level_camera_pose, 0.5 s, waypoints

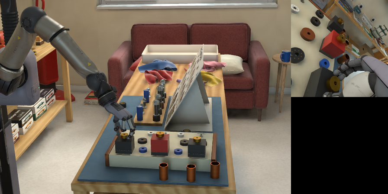R -90 605 1431, 0 100 -2, 82 -1 -57, 34, tips 13 16 105, 20 63 105, 5 63 105, -8 34 55. Base. Camera 718, -1 31 95, 100 3 0
R478651608500600498582499443034t500500500i500500500m500500500r500500500 B500500500

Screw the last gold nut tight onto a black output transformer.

R478651608501600499595500532035
